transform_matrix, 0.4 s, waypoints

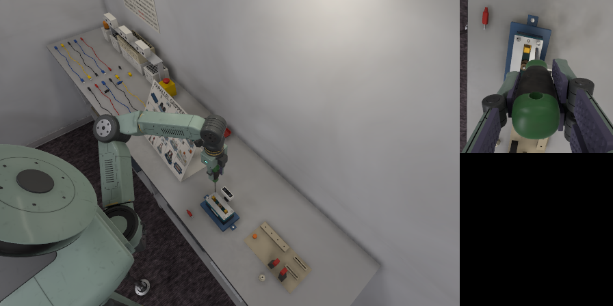R 597 -39 249, 0 0 -100, 100 9 0, 30. Base. Camera 232 -424 1094, 45 39 -81, 68 -73 3
matrix: -0.086 0.996 -0.002 0.597 0.996 0.086 0.001 -0.039 0.001 -0.002 -1.000 0.249; gripper: 0.030
base: 0.000 0.000 0.000

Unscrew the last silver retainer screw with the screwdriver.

matrix: 0.111 0.994 -0.002 0.568 0.994 -0.111 0.001 -0.097 0.001 -0.002 -1.000 0.249; gripper: 0.000
